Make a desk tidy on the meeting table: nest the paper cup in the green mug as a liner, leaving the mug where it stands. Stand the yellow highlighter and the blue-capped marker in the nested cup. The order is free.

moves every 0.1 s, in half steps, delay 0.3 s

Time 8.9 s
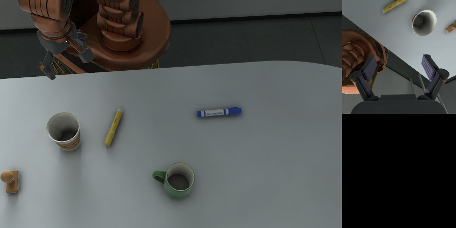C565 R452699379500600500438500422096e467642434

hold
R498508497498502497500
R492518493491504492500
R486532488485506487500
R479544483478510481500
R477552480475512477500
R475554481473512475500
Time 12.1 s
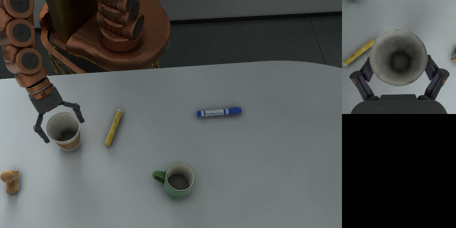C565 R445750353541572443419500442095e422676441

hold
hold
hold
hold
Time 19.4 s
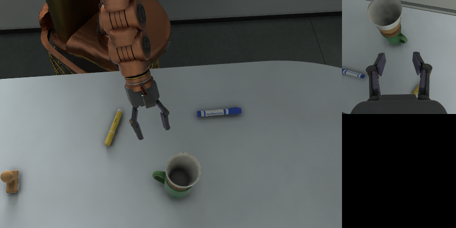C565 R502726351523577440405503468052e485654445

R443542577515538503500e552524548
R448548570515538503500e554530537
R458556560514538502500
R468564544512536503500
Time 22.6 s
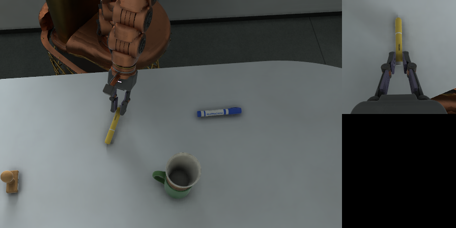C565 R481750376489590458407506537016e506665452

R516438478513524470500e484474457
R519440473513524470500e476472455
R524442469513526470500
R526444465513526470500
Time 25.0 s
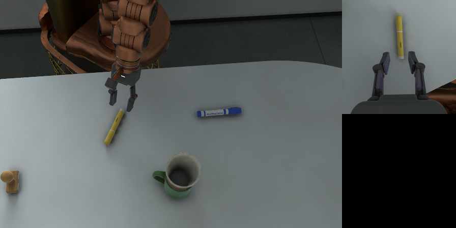C565 R482751379485588455406502535042e510668458

hold
R499514496
R498528494
R497536492
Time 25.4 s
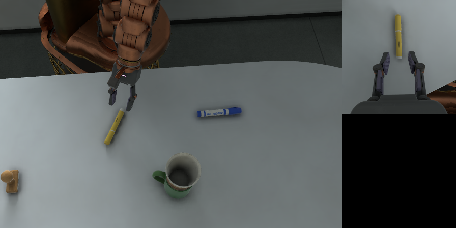C565 R482751379483587454406500535042e511669458

R497536492
R498532491
R498526491500500500460
R498516497500500500460
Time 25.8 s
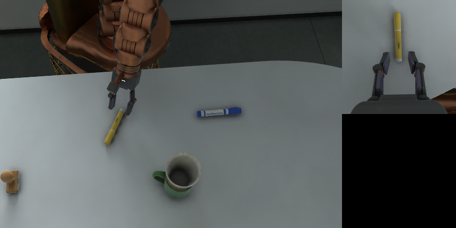C565 R482758378483588455406500535042e510670454

R499508498500500500460
R500502500500500500463
hold
hold
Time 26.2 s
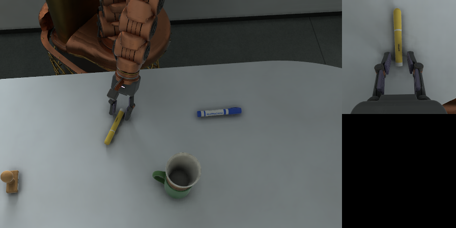C565 R481762376483588455406500535029e509671450

hold
hold
hold
R500478500e510500513
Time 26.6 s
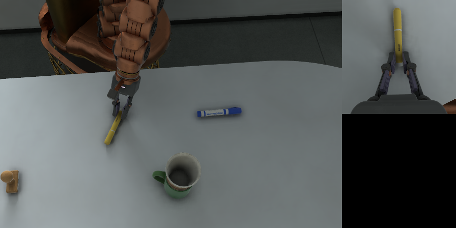C565 R481762376483588455406500535015e509671450

R502456499502502496500e513494517
R506438495506510488500e509484506
R512430486511516479500e496468488
R512426486516520475500e479456473
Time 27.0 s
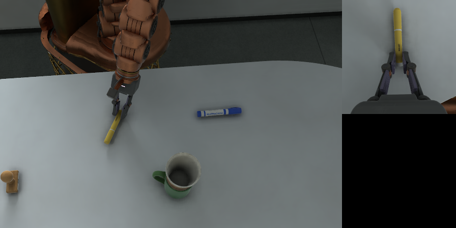C565 R481759377483588455406500535015e509671451

R511424484517522472500
R513428480517522472500
R518432474517522472500
R521436469515522471500
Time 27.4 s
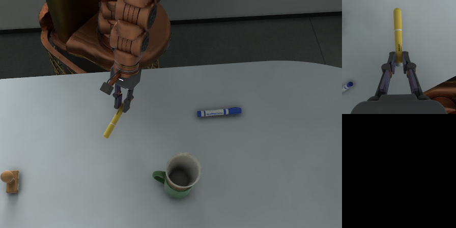C565 R484742374492594466414510549015e509664449

R525436466515524471500
R528440464515524471500
R530444460517522472500
R531444459515522471500
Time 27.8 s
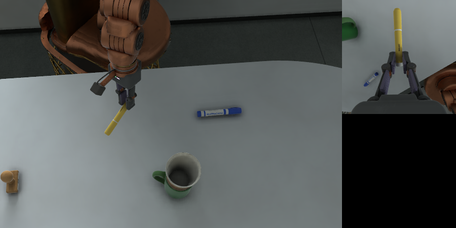C565 R489728369505597477426519565015e503657438

R534446456515522471500
R536446455515522471500
R538446454515524471500
R538446454515524471500
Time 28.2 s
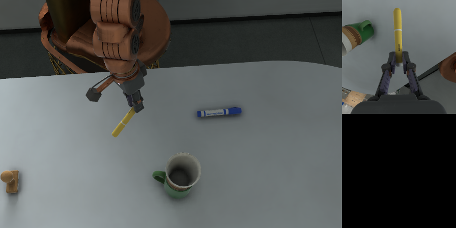C565 R496716360521597487442523578015e493652426

R538450454515524471500
R536448452515524471500
R538448454515522471500
R536452452515522471500
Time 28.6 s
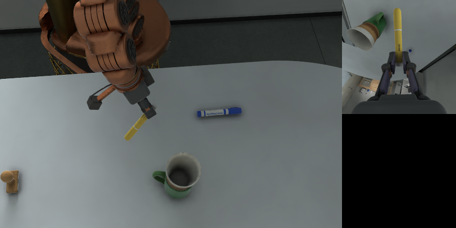C565 R504704350537593493461522589015e480652412

R540456450515524471500
R540466450515524471500
R541476451515524471500
R542490450515524471500
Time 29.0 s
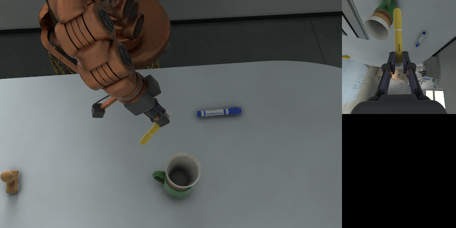C565 R512694340553585496480517596015e468657397

R543498447515524471500
R543508447517524472500
R540516447515522473500
R534518459510518480500
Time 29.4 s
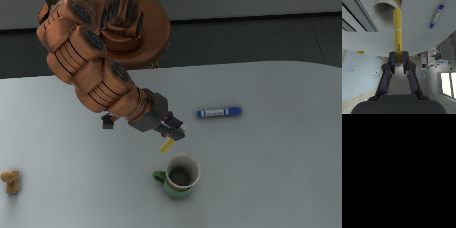C565 R520691330568573495499507600015e465665386

R523516470506514485500
R512510486504510492500
R504502495
hold
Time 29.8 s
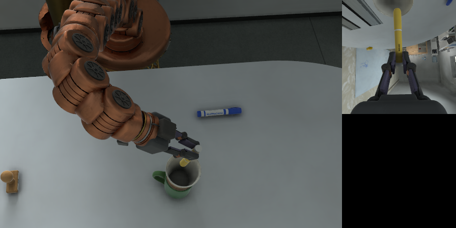C565 R527695321578563492512497599015e467670381

hold
R500518500
R500538500
R500562500
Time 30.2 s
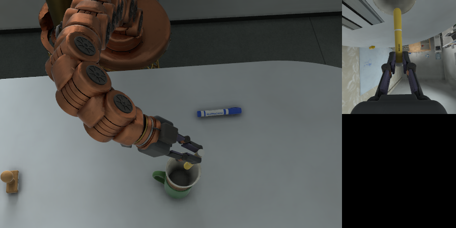C565 R528695320578562491514497599015e467669382

R500578500
R500586500
R500580503
R500564500
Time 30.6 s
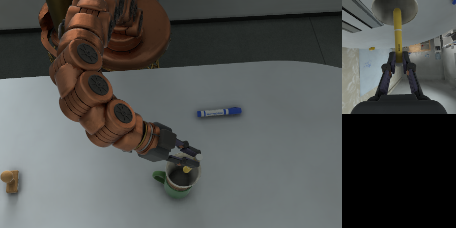C565 R528707320579561491514497599015e469670384

R500548500
R498536501
R498526501
R500514500
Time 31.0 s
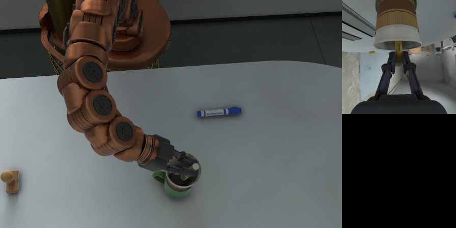C565 R528722320578561491514497599015e471673384

hold
hold
hold
R500500500500500500514
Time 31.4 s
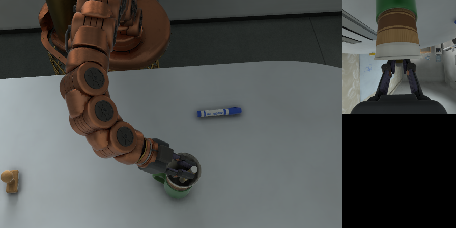C565 R528725320578562491514497599015e471674384

R500500500500500500510
hold
hold
hold
hold
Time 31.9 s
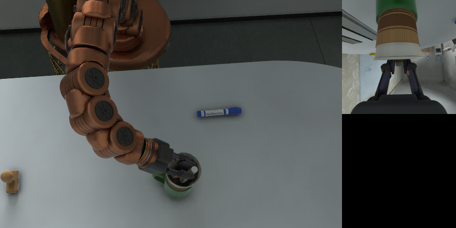C565 R528725320578562491514497599020e471674384

R496490501
R488474501
R478454501
R467434503
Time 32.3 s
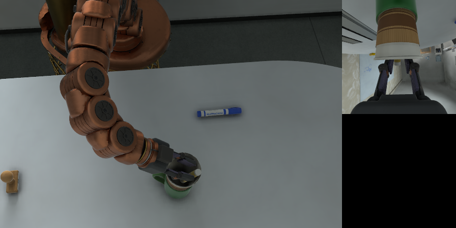C565 R528725320578562491514497599025e471674384

R465434504
R475448504
R488470501
R494488502
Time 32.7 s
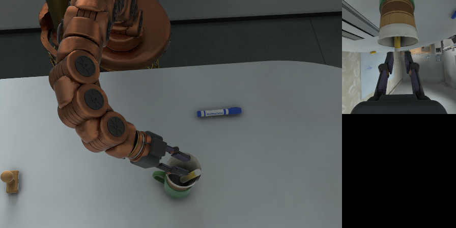C565 R521712321578562490515497599025e466670386

hold
hold
hold
R509500521500498503520
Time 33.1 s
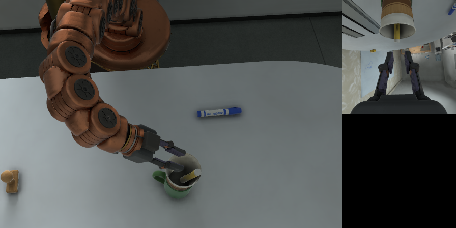C565 R519708321578562490515497599025e464669385

R518500544499494506500
R531502574500492510500e545464559
R538510589501490514500
R538518599501490517500
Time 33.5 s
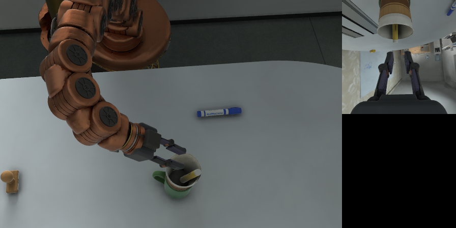C565 R521708326577563491513498599028e466666389

R541526600501488517500
R537540598501488517500
R538550592499488518500
R534562585499488518500e572500561
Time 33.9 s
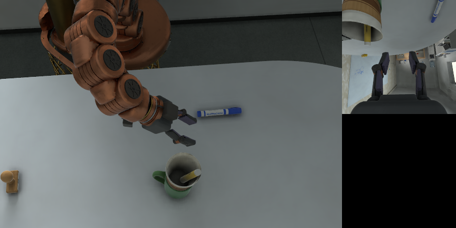C565 R529712345571570496507499600045e479658406

R531570580502488519500e571508554
R527580575502488519500e568516546
R528582569501488517500
R524588557501490517500
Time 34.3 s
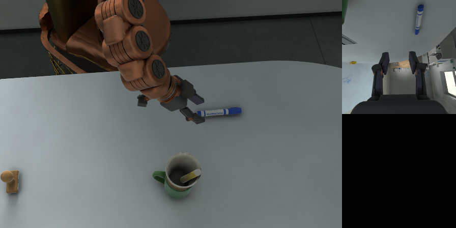C565 R537725364562578500499501600045e493658420

R517590545501490517500
R508576527498492514500
R500554510498494511500
R498528504
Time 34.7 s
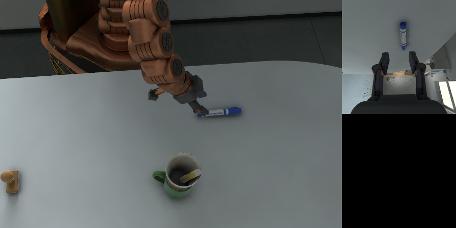C565 R541741376554584504492500600045e503661426

hold
hold
hold
R502512499
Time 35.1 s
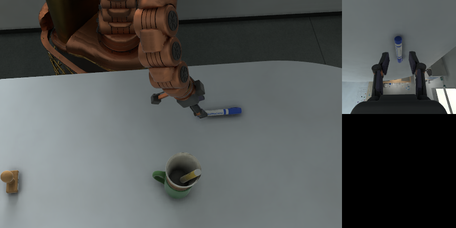C565 R542751378548587506488500599045e508666426

R504526499
R507536500
R508538501
R508534504e513518490
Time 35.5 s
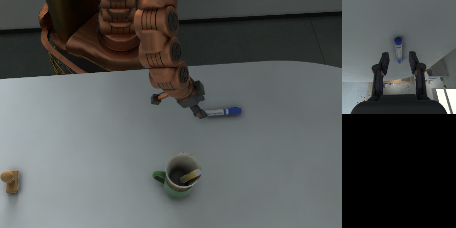C565 R542754378548587505489500599045e508667425

R507528502500500500460
R503518500500500500460
R502508499500500500460
R500502500498500501461
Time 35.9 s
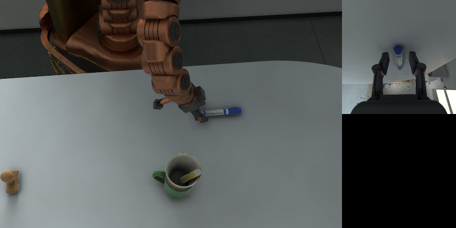C565 R544761378548587506488500599044e510670422

R500500500
R500498500500500500500
hold
R500500500
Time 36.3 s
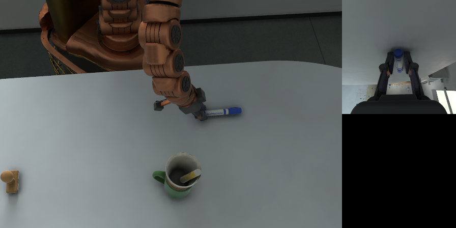C565 R544762378548587505488500599019e510671422

hold
hold
hold
R500478500
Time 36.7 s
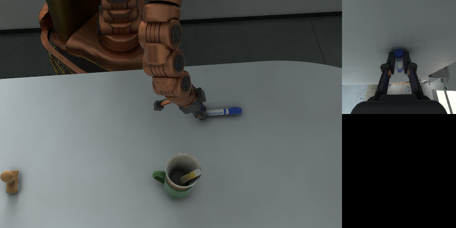C565 R544762378548587506488500599018e510671422

R499454498498498504500
R496434491491490512500
R493426485487484520500
R493420480484480525500
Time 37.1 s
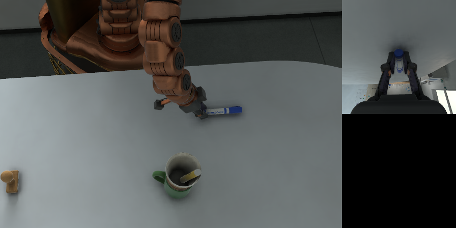C565 R544757378547588505488501599018e511669424

R493422480485480527500
R489424476482480526500
R488426471482480526500
R487426467482480526500
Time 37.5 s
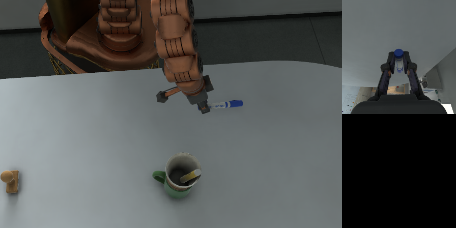C565 R543741375531595500474508596018e516663431

R486428463484480525500
R484430459484478525500
R483432455482478526500
R482432453482480526500
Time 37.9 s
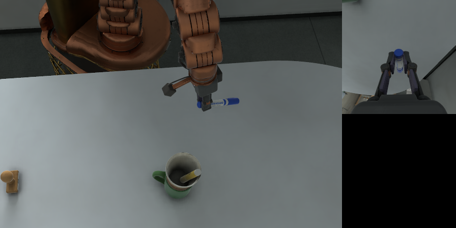C565 R540725368512599490458514590018e518660431

R482432453482480526500
R481432452482480526500
R482436453482480526500
R486446458486482521500e488500461
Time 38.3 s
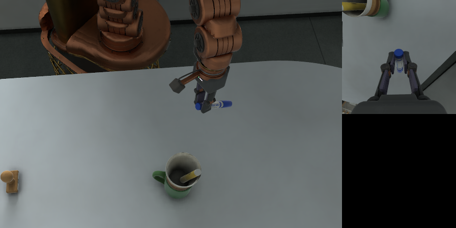C565 R537712360497598480444515582018e518658427

R489454466488486517500e499496476
R490460470489488516500e510492487
R489458468488488517500e518490497
R488456464486486521500e524494495
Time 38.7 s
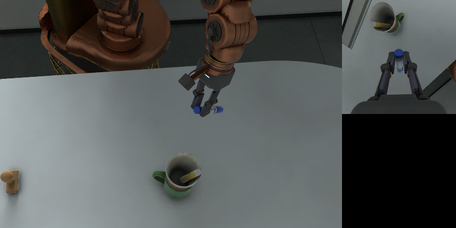C565 R534699351485593468431513571018e515657419

R486454458484484525500e525502493
R484456452482482526500e525504496
R482468446482480529500e521506501
R481480442480480530500e516506508
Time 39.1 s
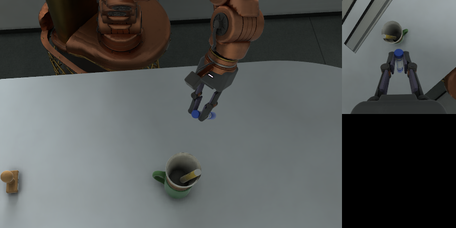C565 R531688343475586456422509562018e519656415

R478488439479478529500e508502514
R479504436481478527500
R479516440482480526500
R484520452485484519500
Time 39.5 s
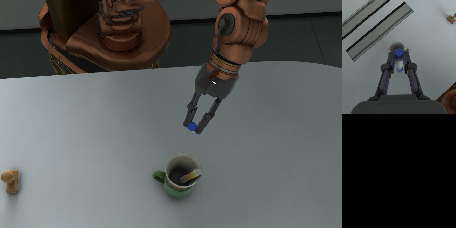C565 R527683330467574442413500550018e522658414

R490516467490488513500
R493508485495494506500
hold
hold
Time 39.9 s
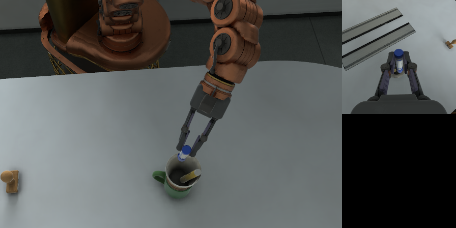C565 R523687320464563431409491540018e522660416

hold
R499522498
R499544498
R500568500
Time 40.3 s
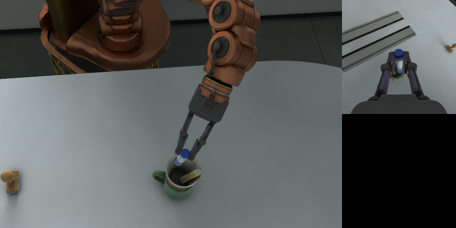C565 R523687319464562430408491539018e522660416

R501584502
R501594502
R501590502
R501572502
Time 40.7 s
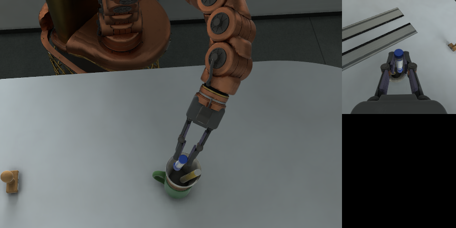C565 R523700319464561430409491539018e524663419

R501556502
R501542502
R500532500
R500516500
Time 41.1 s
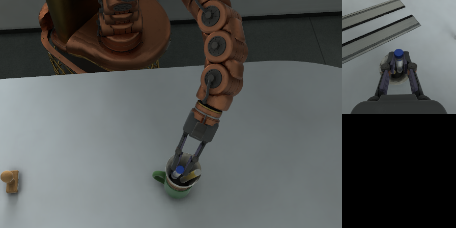C565 R523716319464562430409490539018e528669419

hold
hold
R500504500503500500514
R500504500503500500509
